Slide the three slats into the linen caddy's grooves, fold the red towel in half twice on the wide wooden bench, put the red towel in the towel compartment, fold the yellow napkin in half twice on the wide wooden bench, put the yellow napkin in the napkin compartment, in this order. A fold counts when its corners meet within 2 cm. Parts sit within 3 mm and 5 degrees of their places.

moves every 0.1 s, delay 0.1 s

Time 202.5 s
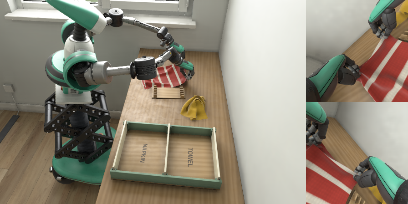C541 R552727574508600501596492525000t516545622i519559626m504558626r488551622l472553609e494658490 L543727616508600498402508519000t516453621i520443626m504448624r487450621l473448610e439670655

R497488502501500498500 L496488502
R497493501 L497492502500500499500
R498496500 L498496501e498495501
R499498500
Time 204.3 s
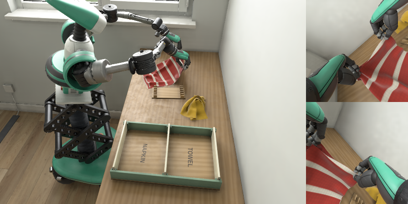C541 R546712581515599503596484522000t517545622i521559626m504558626r488551622l472553609e492652493 L538712624516599496403516520000t516453621i520443626m504448624r487450621l473448610e428665662

R488478513501502497500 L490478514500501497500e485493508
R489478513500502497500 L490478514499501498500
R489476513500502497500 L491477514499501497500
R488480512501502497500 L490482513499500497500
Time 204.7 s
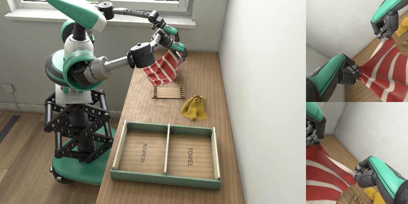C541 R541702588520598503596479518000t517545622i521559626m504558626r488551622l472553609e490646498 L533702631520598496405521522000t516453621i520443626m504448624r487450621l473448610e421663666

R489478512501501497500 L490478512499500497500
R488479510500501497500 L488476510499501498500
R485478508500501497500 L486476509499501498500
R484478506501501497500 L485476506499501497500
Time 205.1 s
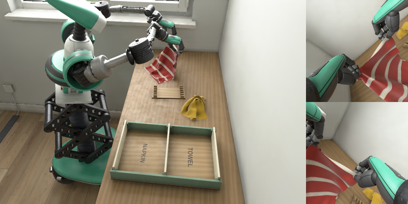C541 R535692592525597504595475516000t517545622i521559626m504558626r488551622l472553609e489642501 L528692635524597494406525522000t516453621i520443626m504448624r487450621l473448610e414662669

R484477503 L485477504500500497500
R484478501500500498500 L485478502500500498500
R484478499500500497500e493486498 L485478500499500498500
R483478498 L484479498499500498500
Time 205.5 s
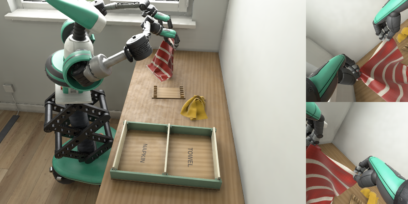C541 R529684592528596505594471516000t517545622i521559626m504557626r488551622l472553609e486637500 L522684636528596494407529522000t516453621i520443626m504448624r487450621l473448610e407661671

R482478498500500498500 L484479498499500498500
R482478498500500498500 L484479498499500498500
R482479498500500498500e497496499 L484479497500500498500e487494502
R483479498500500498500e492488497 L485479498500500498500
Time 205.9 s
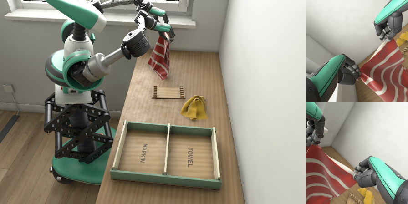C541 R521674591531595505593468516000t517545622i521559626m504557626r488551622l472553609e484633499 L514674635532595493408532522000t516453621i520443626m504448624r487450621l473448610e402660672

R485480498500500498500 L487481498
R487481499 L488483499499500499500
R491489499500500499500 L491489499499500499500
R495494499 L496493500
